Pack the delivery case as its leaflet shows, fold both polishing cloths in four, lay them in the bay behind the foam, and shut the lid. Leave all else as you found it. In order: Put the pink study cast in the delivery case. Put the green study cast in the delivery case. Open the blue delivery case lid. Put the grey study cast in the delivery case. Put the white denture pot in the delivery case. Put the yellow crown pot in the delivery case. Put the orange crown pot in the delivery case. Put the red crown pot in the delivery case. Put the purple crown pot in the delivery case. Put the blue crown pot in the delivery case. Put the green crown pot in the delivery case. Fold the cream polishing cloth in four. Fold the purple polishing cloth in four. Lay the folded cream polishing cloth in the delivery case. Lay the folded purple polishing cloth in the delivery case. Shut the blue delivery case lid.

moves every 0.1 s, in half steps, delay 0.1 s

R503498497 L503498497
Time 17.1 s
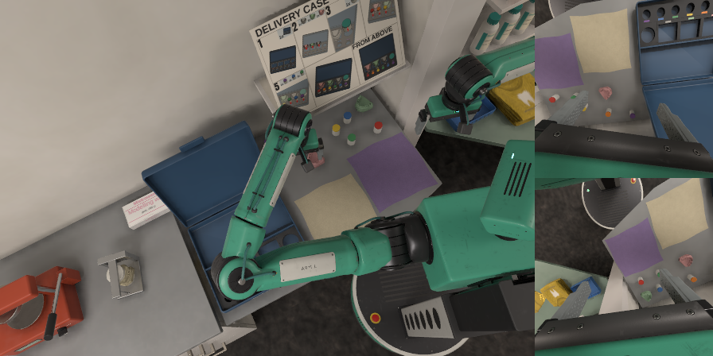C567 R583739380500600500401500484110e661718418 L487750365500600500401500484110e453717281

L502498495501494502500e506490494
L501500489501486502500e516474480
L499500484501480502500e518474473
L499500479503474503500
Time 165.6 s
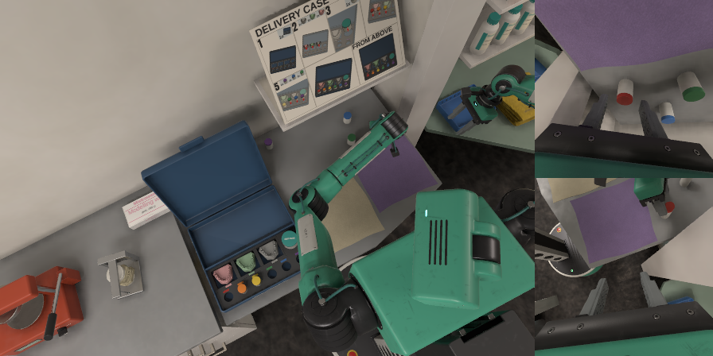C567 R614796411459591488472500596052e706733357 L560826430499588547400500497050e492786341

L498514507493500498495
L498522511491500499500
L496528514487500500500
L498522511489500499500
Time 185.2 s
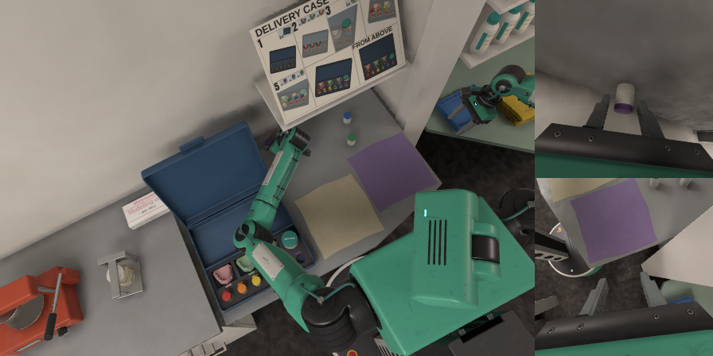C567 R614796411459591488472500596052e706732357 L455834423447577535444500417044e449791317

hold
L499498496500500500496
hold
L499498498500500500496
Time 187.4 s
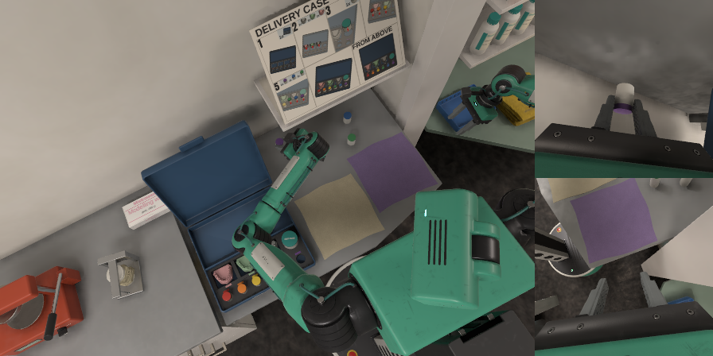C567 R614796411459591488472500596052e706732357 L468822415440568542443500418029e448791316

L568488438490524489500
L552490436487526488500e478506472
L535488437488528489500e469498466
L519488438489530493500e463494460
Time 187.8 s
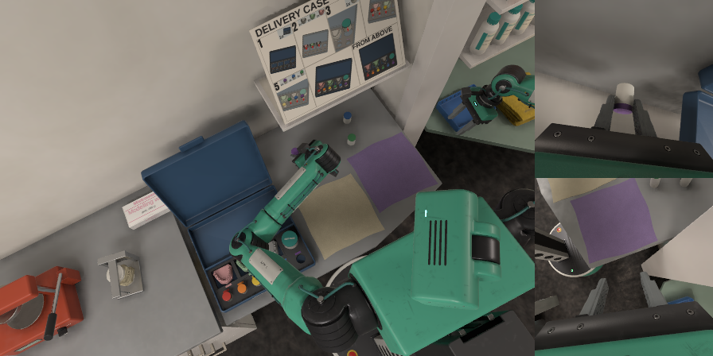C567 R614796411459591488472500596052e706732357 L483818401456576547426499432029e443793309

L508486442492532494500e457490456
L501486442492532494500e455486454
L499484443490530495500
L497484444490530497500
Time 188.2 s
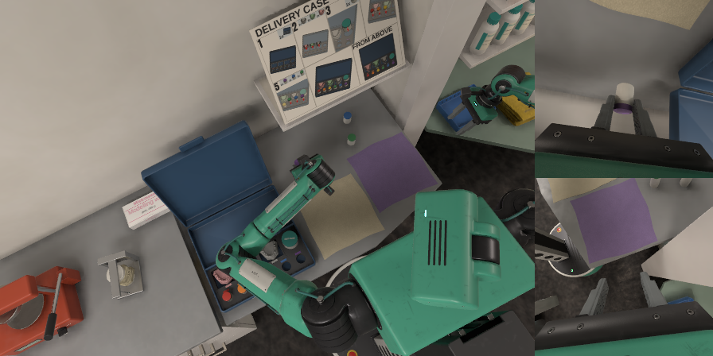C567 R614796411459591488472500596052e706732357 L484815388471581551412498452029e433790299

L496484446492532496500
L494486447492532494500
L494488447490532495500
L494490447490532497500
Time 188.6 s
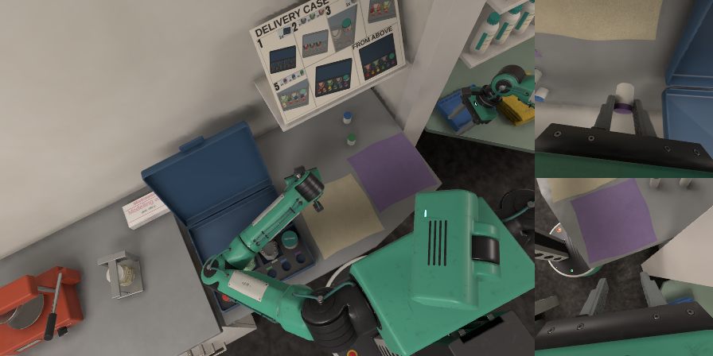C567 R614796411459591488472500596052e706732357 L483812377486585550403499475029e424785287

L494492447492530496500
L496494446492530496500
L499496448495532498500
L499496449499532496500e471466440
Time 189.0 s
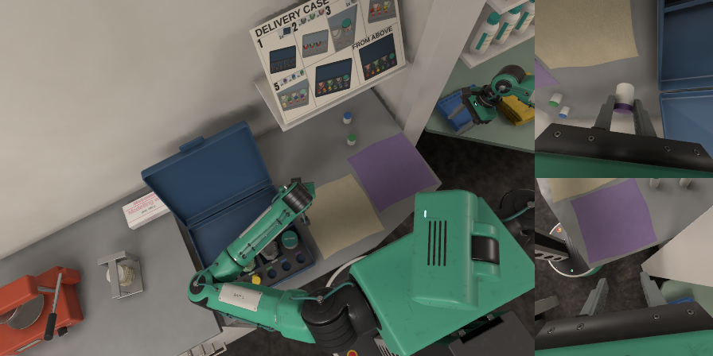C567 R614796411459591488472500596052e706732357 L483811367498588548400500496029e419781278

L498498450503532497500e471464434
L498498450505532496500
L500498451505532496500
L501498453505532496500
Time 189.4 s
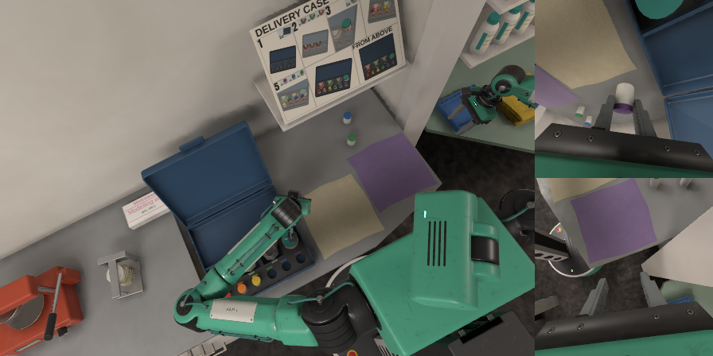C567 R614796411459591488472500596052e706733357 L483811356512587549402502521029e413773264

L501500453505532496500
L499500454503532497500
L501500453503532497500
L501500453506532498500
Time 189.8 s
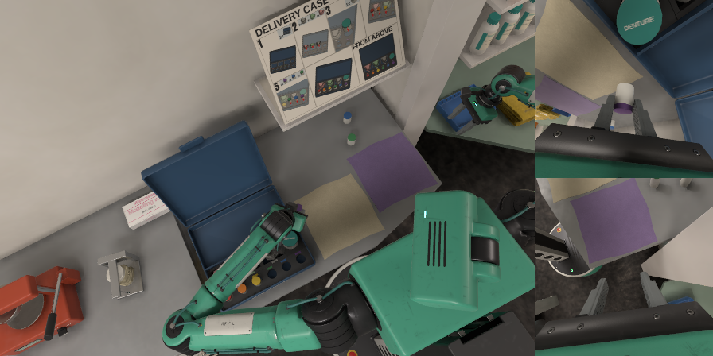C567 R614796411459591488472500596052e706733357 L483811346526585547410503544029e410765250

L500502451506532498500
L500502451503532497500
L500500451503532497500
L500500451505532496500
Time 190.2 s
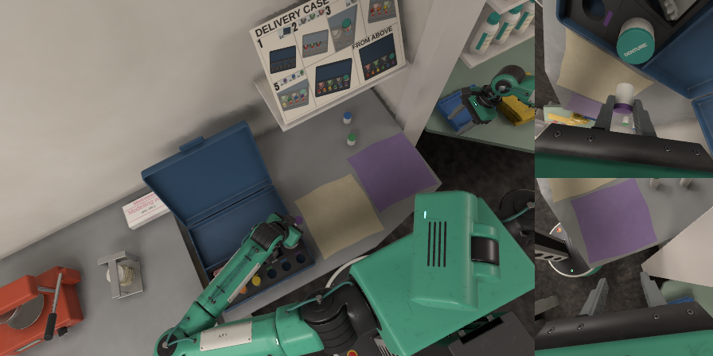C567 R614796411459591488472500596052e706733357 L483812335538582542424502565029e409757238

L500502451505532496500
L499502449503532497500
L501500449504532499500
L501500447506534498500
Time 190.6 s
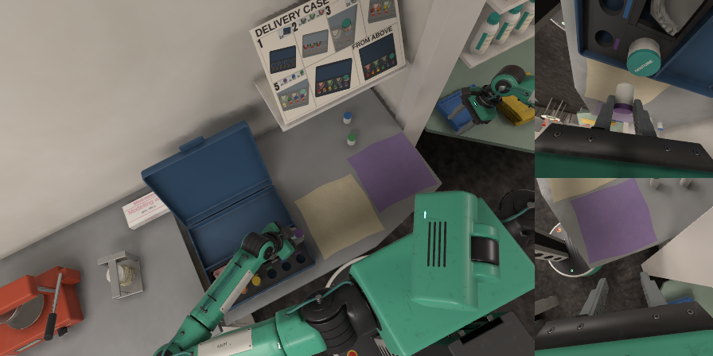C567 R614796411459591488472500596052e706733357 L483812323551580532445501583029e410747227

L500516445505526496500
L498540446502512495500
L499550454502504495500
L500544464
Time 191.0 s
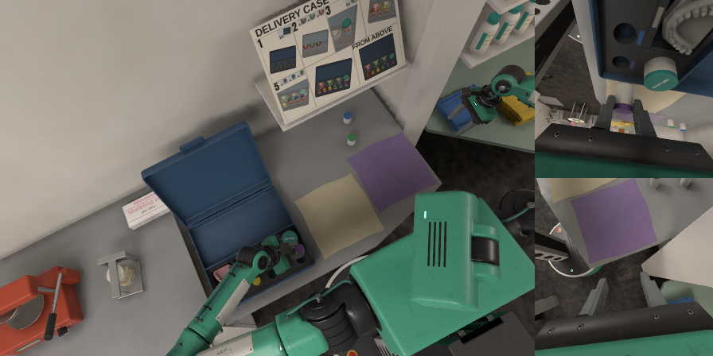C567 R614796411459591488472500596052e706733357 L483818313557577528455500589029e411743221

L500530477
L501512489500500500500
hold
hold
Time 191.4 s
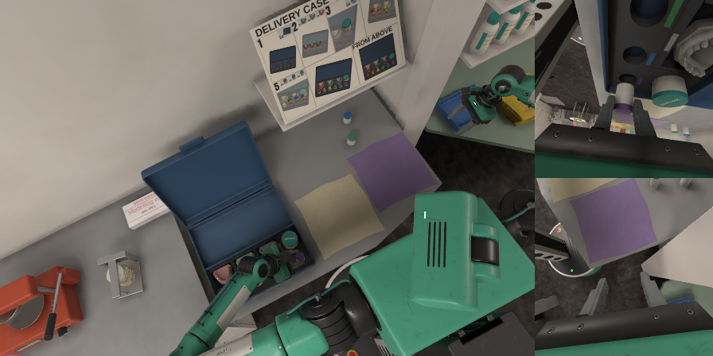C567 R614796411459591488472500596052e706733357 L483823309558577528456500590029e412742219

hold
hold
L502500499
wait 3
L500500500
L500506500
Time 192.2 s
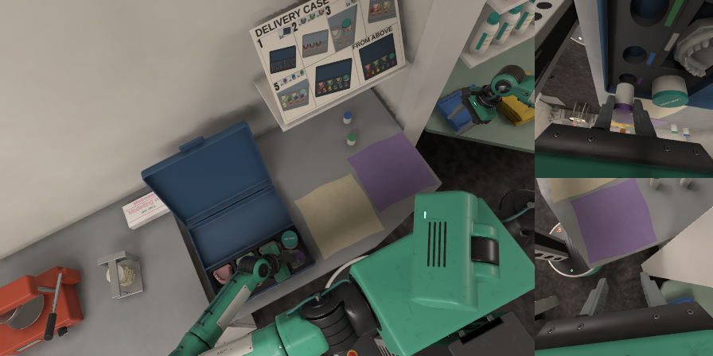C567 R614796411459591488472500596052e706733357 L483824310558577528456500590029e412742220

L499510503
L498510501
L499510498
L501510497
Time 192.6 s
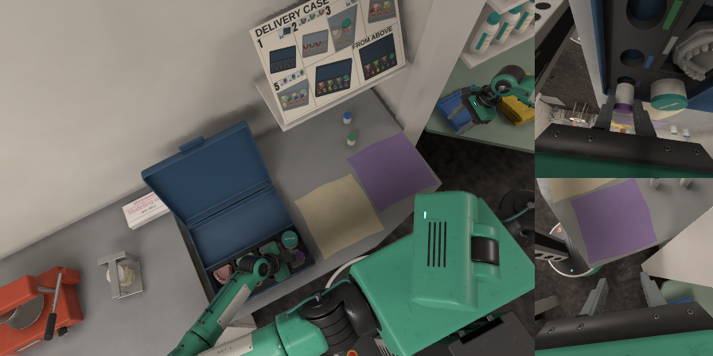C567 R614796411459591488472500596052e706733357 L482826310558577528456501590029e412744220

L502508499
L502508499
L501510497
L499510498
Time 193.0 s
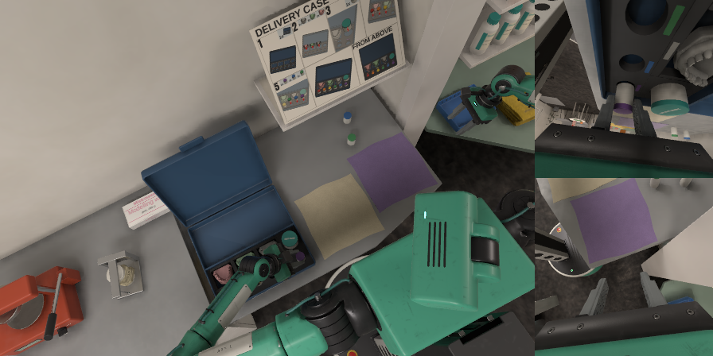C567 R614796411459591488472500596052e706733357 L483828310558577528456500590029e411745221

L499510498
L501510497
L501510497
L499510498
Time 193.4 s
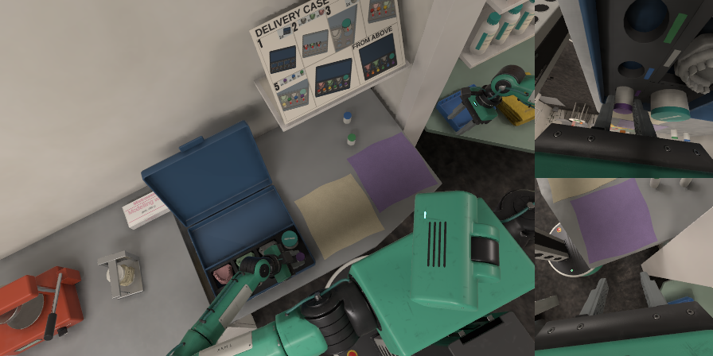C567 R614796411459591488472500596052e706733357 L483831310558577528456500590029e411746222

L499508498
hold
L499498498
hold
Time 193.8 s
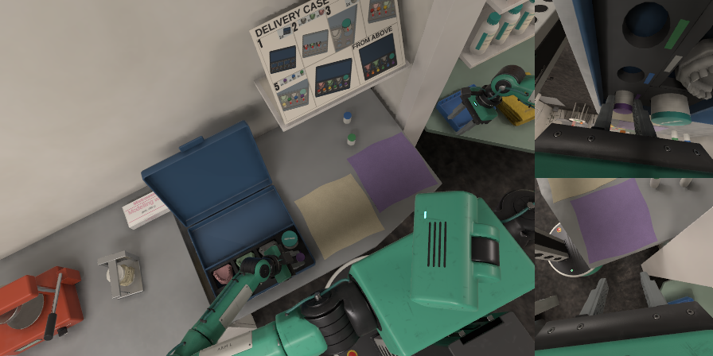C567 R614796411459591488472500596052e706733357 L483832310558576528456500590029e411747222

hold
hold
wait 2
L501500497500500500514
L501500497500500500506
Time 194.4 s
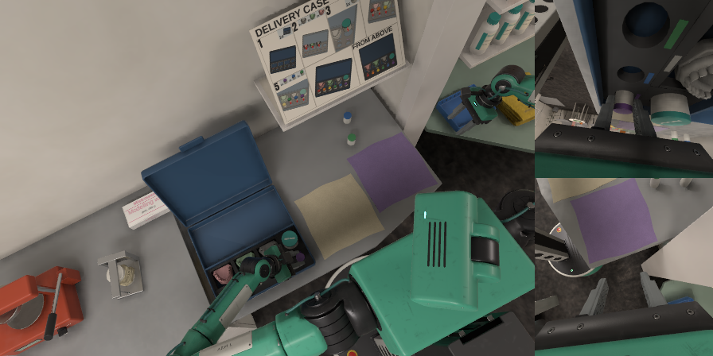C567 R614796411459591488472500596052e706733357 L483832310558577528456500590029e411747222

hold
hold
hold
hold
L495476493502500499500
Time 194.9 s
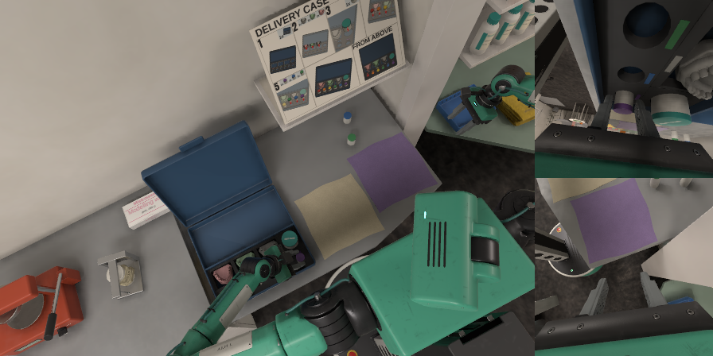C567 R614796411459591488472500596052e706733357 L483832310558577528456501590035e411747222

L492452490503500501504
L494440502499500503500
L500436523498500505505
L502440550498500507500
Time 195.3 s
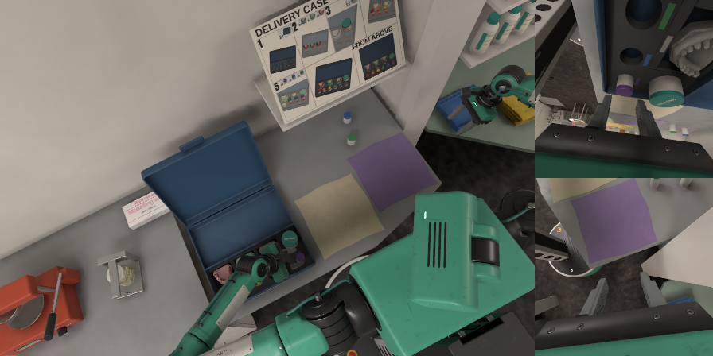C567 R614796411459591488472500596052e706733357 L481821310556578528456500590044e412741219

L506450572496498508500
L506466578494490508500
L508480578494482508503
L512486576494476508500
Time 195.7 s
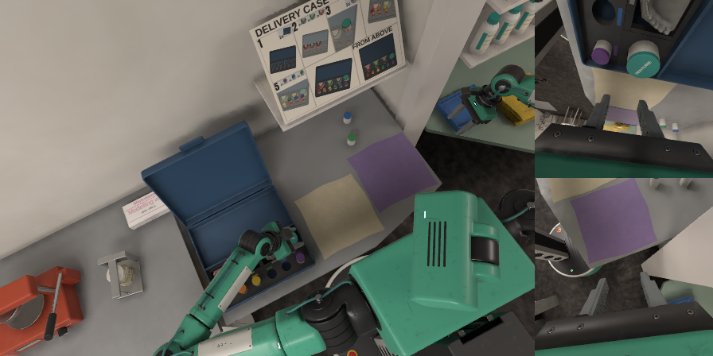C567 R614796411460591488472500596052e706733357 L482812326550582528451500587047e409750229

L515486580494474508500
L518488583493472509500
L521492586492472507500e507548612
L523494585494472508500
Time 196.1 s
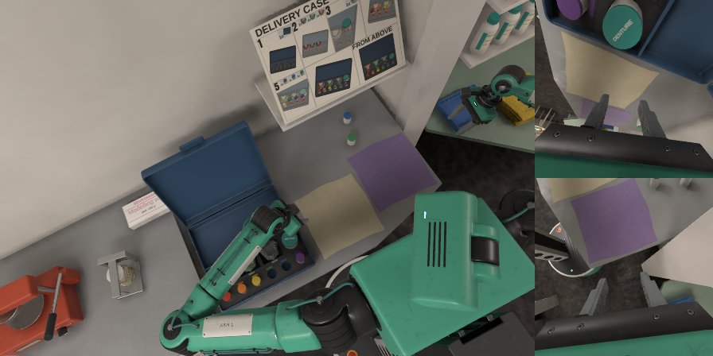C567 R614796411460591488472500596052e706733357 L487810347537587532432502574047e409765256

L524494583494472508503
L529496577493472509500
L529496577494474508500
L533496576501476504500
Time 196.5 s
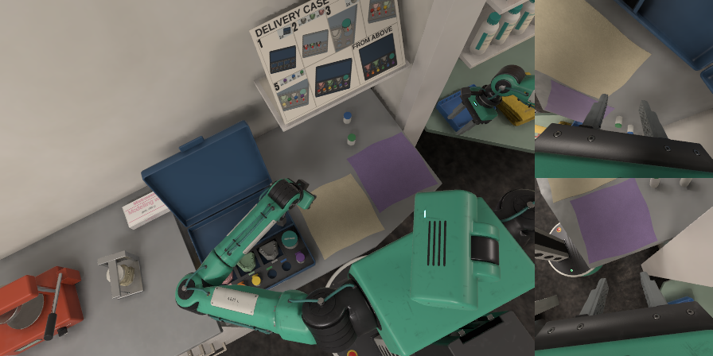C567 R614796411459591488472500596052e706732357 L493809366524591534418500558050e415773281

L536498574508478499500
L543500574512480498500
L549500574514480497500
L555502574516480497500
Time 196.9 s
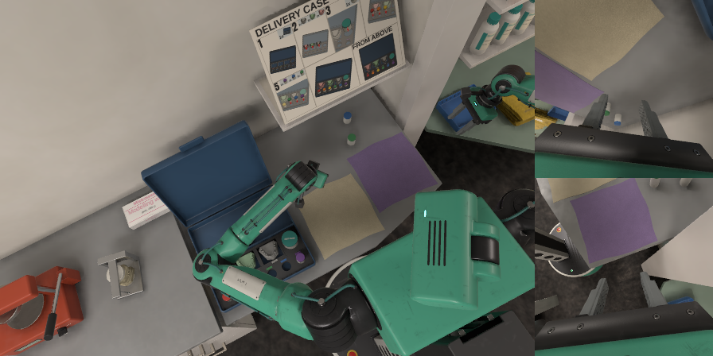C567 R614796411459591488472500596052e706732357 L502809384519588544410497544050e425780297

L557504573515480495500
L558504571513480495500e558526563
L558506569514480497500e561522561
L558508569516482497500
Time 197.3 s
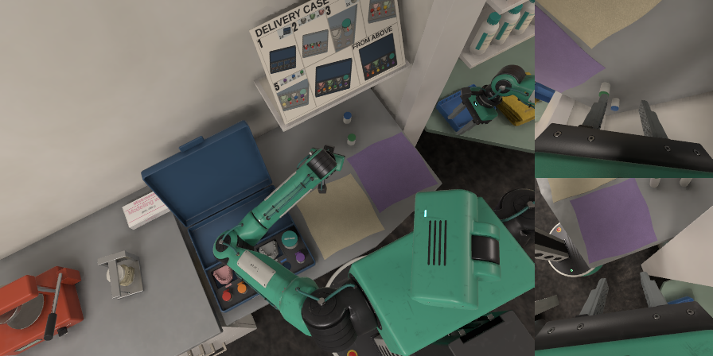C567 R614796411459591488472500596052e706733357 L514810398514583554405497530050e435784308

L555510568515482495500
L551510567513480495500
L547510568514480497500
L539510569516480497500
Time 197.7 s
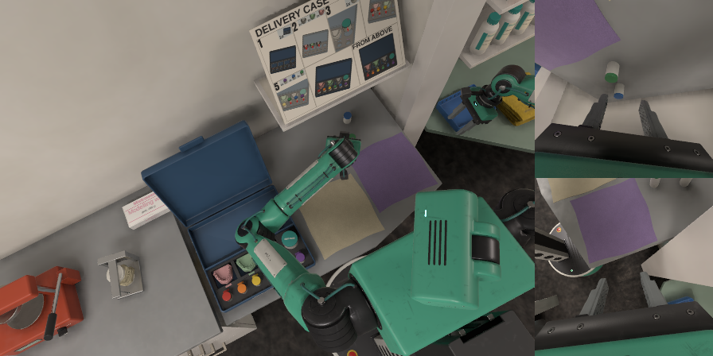C567 R614796411459591488472500596052e706733357 L527813416506576565401497513050e454791322

L532512567516482497500e560510532
L520516565513482495500e555506530
L512520564511484496500
L504534560502490499500
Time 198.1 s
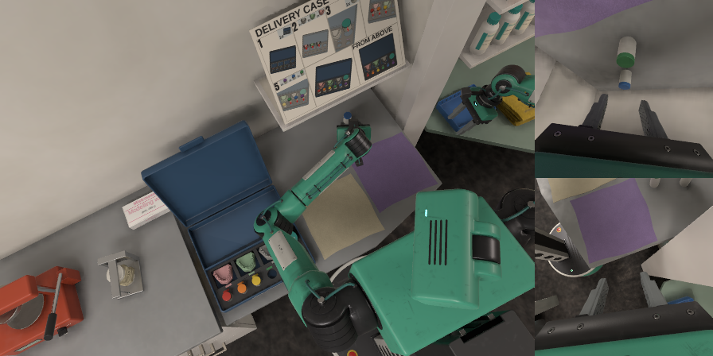C567 R614796411459591488472500596052e706733357 L533816432499569572400499499050e467792328

L498546556494496500500
L495544542493500498500
L494534525496502499500
L495518510
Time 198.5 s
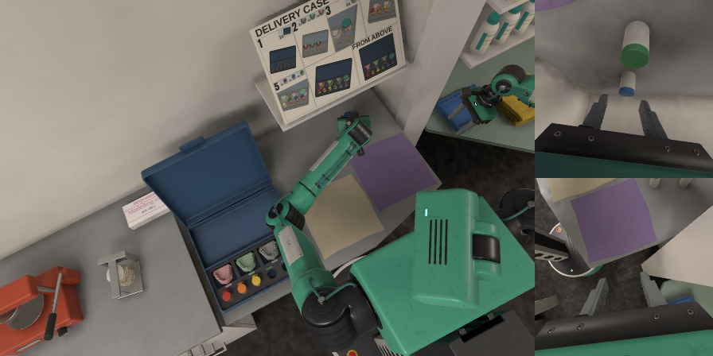C567 R614796411459591488472500596052e706733357 L533825442498572569400500497050e474792332

L498504501498500501500
hold
hold
hold
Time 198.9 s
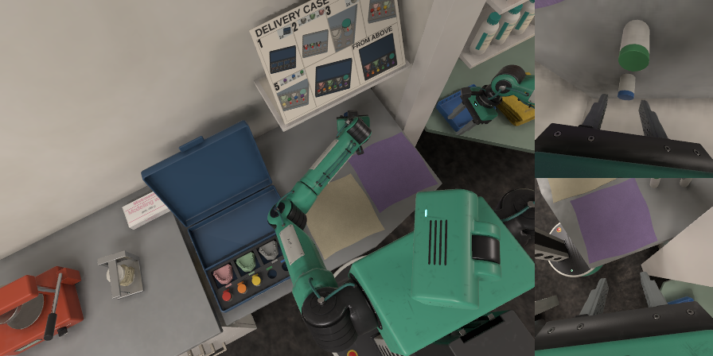C567 R614796411459591488472500596052e706733357 L533826443498573568400499497050e475791333

hold
L497498497
L496498495
hold
hold
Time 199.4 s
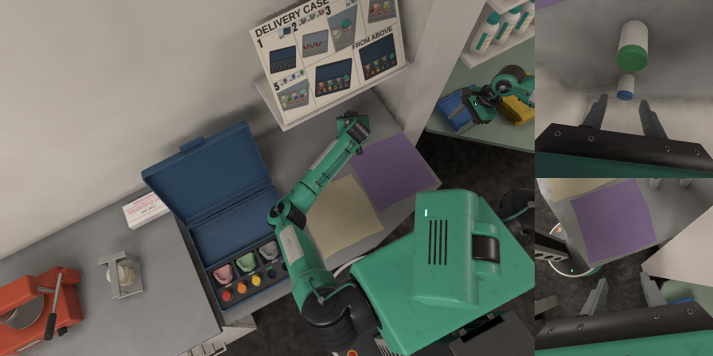C567 R614796411459591488472500596052e706733357 L532826443498573568400499497050e475792333

L499498498
hold
L500502500499500498503
L499510504496500499500
L497518510492500501496
L496524514489500499500
